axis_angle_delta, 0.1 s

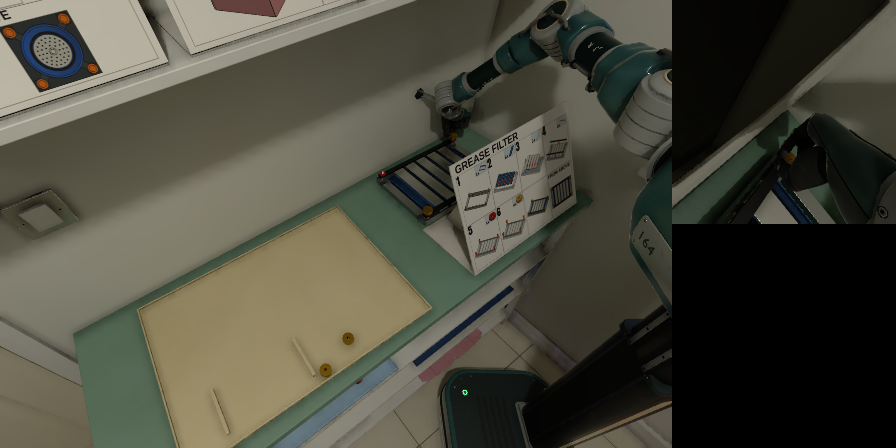R 195 -755 904, 0 0 -100, -58 -82 1, 0, tips 16 42 121, 17 56 124, 7 45 63, -10 43 56, -22 42 51. Base. Camera 479 275 1649, 8 -65 -76, -100 -5 -7

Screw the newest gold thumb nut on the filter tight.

position: 0.0 0.0 0.0; rotation: 0.00 0.02 -1.00 13.0; thumb: 0.0 0.3 0.0; index: 0.0 -0.6 -0.2; middle: 0.0 0.0 0.0; ring: 0.0 0.0 0.0; little: 0.0 0.0 0.0
base: 0.0 0.0 0.0
